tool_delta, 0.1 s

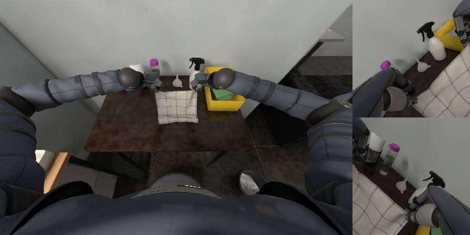R 105 448 462, -13 98 14, -24 -17 95, 0, tips 14 44 125, 22 52 126, 4 49 127, -13 47 121, -28 49 109. L -103 448 462, 13 98 14, -25 17 -95, 0, tips 14 -42 125, 21 -51 126, 3 -48 125, -13 -47 122, -28 -49 109. Base. Head 0 57. Camera 1301, 0 84 54, 100 0 0

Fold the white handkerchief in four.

R493518521500500500500t502515495i498490496m501494497l500500500 L493483521501500500500t502485495i499510496m501505498l500500500
